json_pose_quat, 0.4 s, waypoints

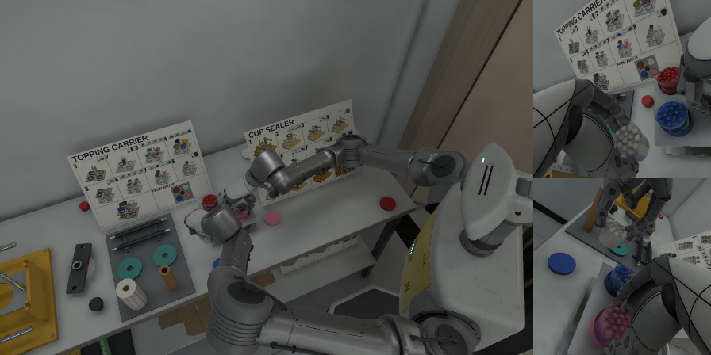R 666 -95 110, 0 0 -100, 81 58 0, 44, tips 13 14 134, 26 74 136, 7 74 135, -12 46 60. L 719 40 153, 0 0 -100, -97 25 0, 44, tips 13 -19 134, 26 -79 135, 7 -79 135, -11 -47 60. Base. Camera 336 480 1203, 22 -55 -81, -93 -36 -1
{"right": {"position": [0.666, -0.095, 0.110], "rotation": [0.000, -0.458, -0.889, 0.002], "gripper": 0.044, "thumb": [0.013, 0.014, 0.134], "index": [0.026, 0.074, 0.136], "middle": [0.007, 0.074, 0.135], "ring": [-0.012, 0.046, 0.060]}, "left": {"position": [0.719, 0.040, 0.153], "rotation": [0.001, -0.611, 0.792, 0.002], "gripper": 0.044, "thumb": [0.013, -0.019, 0.134], "index": [0.026, -0.079, 0.135], "middle": [0.007, -0.079, 0.135], "ring": [-0.011, -0.047, 0.060]}, "base": [0.000, 0.000, 0.000]}

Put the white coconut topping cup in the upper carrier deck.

{"right": {"position": [0.666, -0.095, 0.111], "rotation": [0.001, -0.458, -0.889, -0.003], "gripper": 0.046, "thumb": [0.013, 0.013, 0.134], "index": [0.026, 0.075, 0.135], "middle": [0.007, 0.076, 0.135]}, "left": {"position": [0.719, 0.040, 0.154], "gripper": 0.029, "thumb": [0.014, -0.031, 0.132], "index": [0.025, -0.074, 0.135], "middle": [0.007, -0.074, 0.133], "ring": [-0.011, -0.046, 0.060]}, "base": [0.000, 0.000, 0.001]}
